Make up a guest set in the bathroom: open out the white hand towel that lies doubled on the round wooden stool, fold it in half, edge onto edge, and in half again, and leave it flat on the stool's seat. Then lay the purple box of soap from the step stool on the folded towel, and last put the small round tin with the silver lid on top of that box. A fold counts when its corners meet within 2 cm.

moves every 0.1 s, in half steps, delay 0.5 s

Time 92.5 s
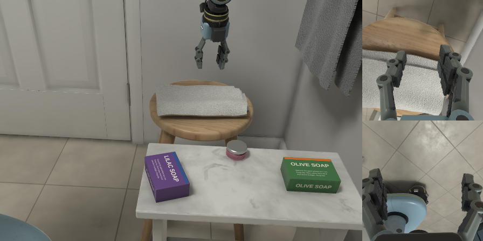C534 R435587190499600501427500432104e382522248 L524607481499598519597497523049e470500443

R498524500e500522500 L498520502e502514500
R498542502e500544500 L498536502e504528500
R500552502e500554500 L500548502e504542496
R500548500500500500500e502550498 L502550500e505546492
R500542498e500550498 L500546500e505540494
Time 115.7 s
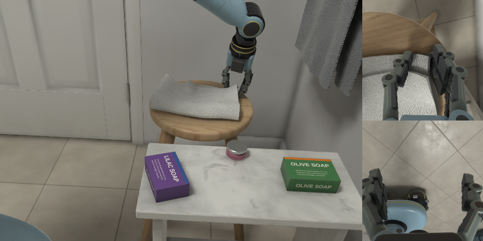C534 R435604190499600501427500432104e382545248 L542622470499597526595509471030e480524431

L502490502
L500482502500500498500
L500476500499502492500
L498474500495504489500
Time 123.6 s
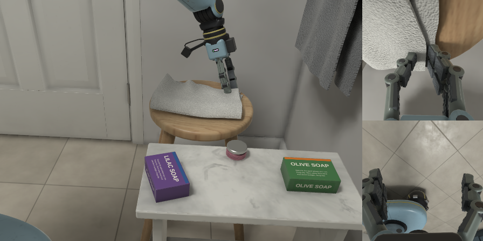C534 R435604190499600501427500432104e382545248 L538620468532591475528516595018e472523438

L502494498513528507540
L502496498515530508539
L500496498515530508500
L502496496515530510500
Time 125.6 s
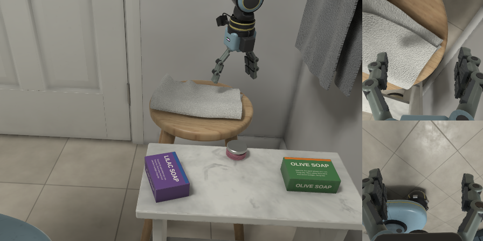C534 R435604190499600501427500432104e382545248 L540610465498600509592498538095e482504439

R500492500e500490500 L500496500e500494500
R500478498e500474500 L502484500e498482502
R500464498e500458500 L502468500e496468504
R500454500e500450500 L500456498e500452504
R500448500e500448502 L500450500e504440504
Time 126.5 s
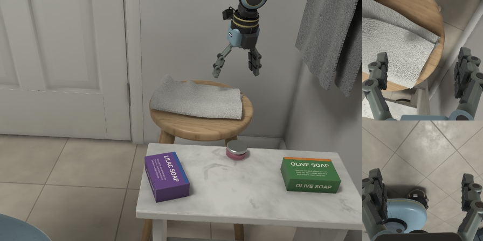C534 R435599190499600501427500432104e382540248 L540605465497599513595499532095e482500439

R500462500e500452500 L500462502e496462504
R500466500e500452500 L500464500e494466503
R500466500e500450500 L500464500e494466503
R500462500e500450500 L500464500e496464504
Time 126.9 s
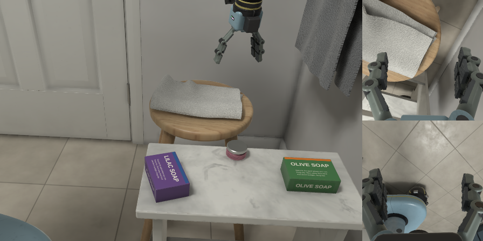C534 R435589190499600501427500432104e382529248 L540595465497599513595499532095e482490440

R500464500e500450500 L500464502502500500500e496466504
R498466502e500450500 L500464502e496466504
R498470502e500448500 L500468500e492474501
R498482500e502452498 L500480502e492488499
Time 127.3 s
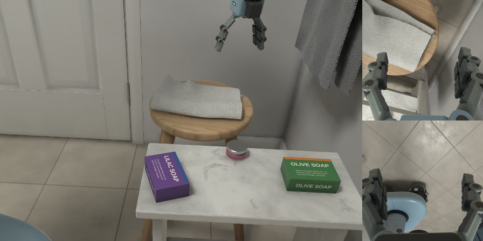C534 R435581190499600501427500432104e382518248 L540587465497599512595499532095e480483441

R500496500e502474498
L500502500
R500502500
hold
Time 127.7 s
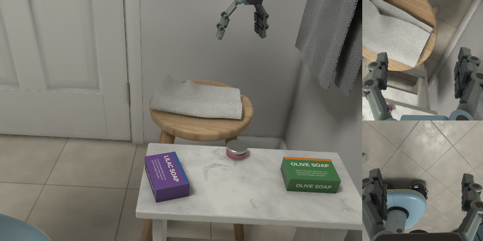C534 R435573190499600501427500432104e382507248 L540578465497599513595499532095e479476442

hold
L469526505498506500500
L439550508496510500500
L423560510496510500500
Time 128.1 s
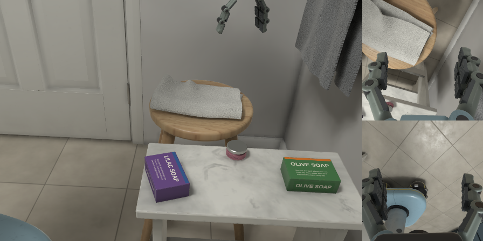C534 R435571190499600501427500432104e383501247 L540576465496599513595499532095e478475442

L427558508496510500500
L427558508496510502500
L427560508496510502500
L426558510496510500500
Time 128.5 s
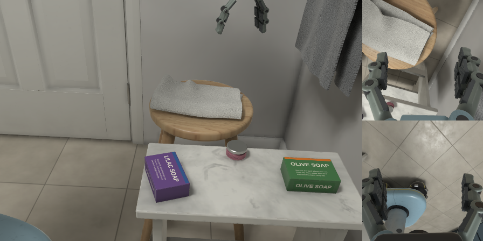C534 R435571190499600501427500432104e382501247 L538577465497599513595499530095e477474443

L429558508496510500500
L429558508496510500500
L433554509496510500500
L457534505
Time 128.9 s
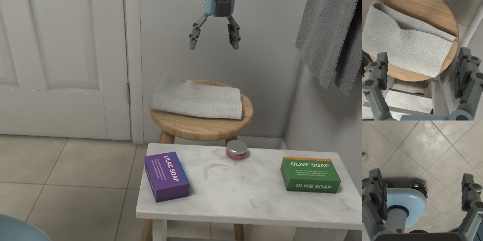C534 R435570190499600501427500432104e382501247 L522590467498599510597500523095e470476448

hold
L500502500
hold
L504502500502502500460
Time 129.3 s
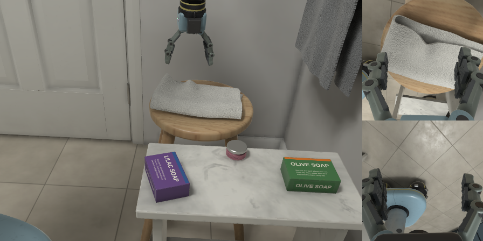C534 R435570190499600501427500432104e382501247 L506602469498600508599500515095e460483450

L523508496506512499460
L543514493510522497460
L553516492512524497460
L555514492514526499460
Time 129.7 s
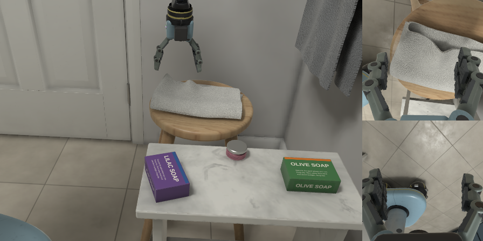C534 R435570190499600501427500432104e382501247 L500606470499600507599500512095e456486451

L555514492514526498461
L553516494512526497500
L539522496510520497500
L526526497506512497500
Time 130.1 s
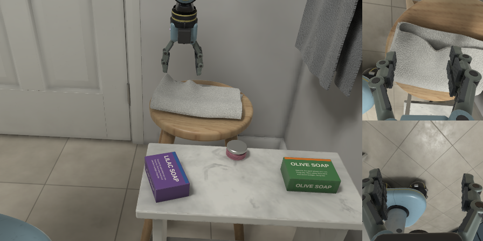C534 R435570190499600501427500432104e382501247 L505607469500599511600499504069e457489449

L512530499
L506530501502502500500
L500522500
hold
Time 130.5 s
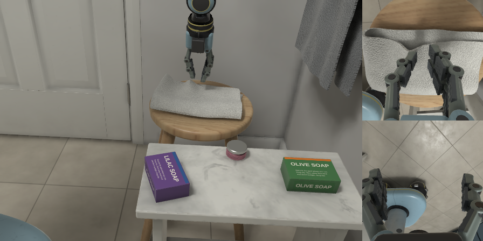C534 R435570190499600501427500432104e382501247 L516610467504598519599499485016e461498440

hold
hold
L502506502
L502512502500500498500
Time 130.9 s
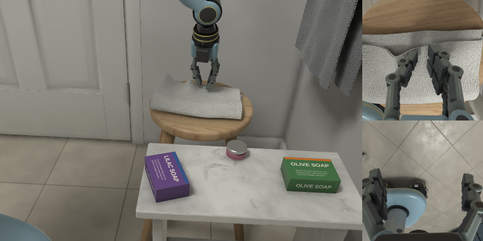C534 R435570190499600501427500432104e382501247 L519616466505598522598499479016e464505431

L502516502
L502516502
L502514502
L500512500
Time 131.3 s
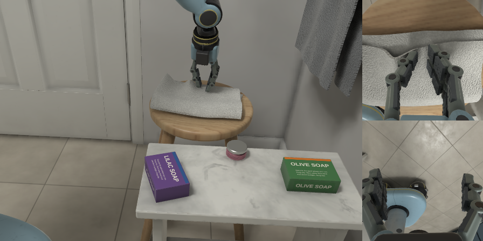C534 R435570190499600501427500432104e382501247 L519617466505597522598500479016e465506430

L500502500
hold
hold
hold
